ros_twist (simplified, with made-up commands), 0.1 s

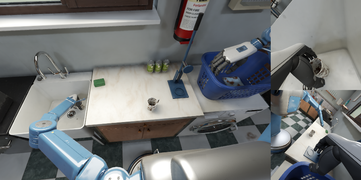R 609 -429 1212, 0 0 -100, -1 100 0, 58, tips 21 27 177, 30 106 178, 6 107 178, -18 107 173, -39 110 155. L 783 730 634, 0 0 -100, -91 -42 0, 96, tips 21 -8 177, 30 -125 178, 6 -125 178, -18 -126 173, -39 -128 155. Camera 122 185 1791, 56 -5 -82, -9 -100 0

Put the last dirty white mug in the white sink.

right_twist: {linear: {x: 0.000, y: 0.000, z: 0.000}, angular: {x: 0.00, y: 0.00, z: 0.00}}
right_gripper: {position: 0.059}
right_thumb: {thumb_x: 0.000, thumb_y: 0.000, thumb_z: 0.000}
right_index: {index_x: 0.000, index_y: 0.000, index_z: 0.000}
right_middle: {middle_x: 0.000, middle_y: 0.000, middle_z: 0.000}
right_ring: {ring_x: 0.000, ring_y: 0.000, ring_z: 0.000}
right_little: {little_x: 0.000, little_y: 0.000, little_z: 0.000}
left_twist: {linear: {x: -0.017, y: -0.012, z: 0.225}, angular: {x: 0.00, y: 0.00, z: 0.00}}
left_gripper: {position: 0.096}
left_thumb: {thumb_x: 0.000, thumb_y: 0.000, thumb_z: 0.000}
left_index: {index_x: 0.000, index_y: 0.000, index_z: 0.000}
left_middle: {middle_x: 0.000, middle_y: 0.000, middle_z: 0.000}
left_ring: {ring_x: 0.000, ring_y: 0.000, ring_z: 0.000}
left_little: {little_x: 0.000, little_y: 0.000, little_z: 0.000}
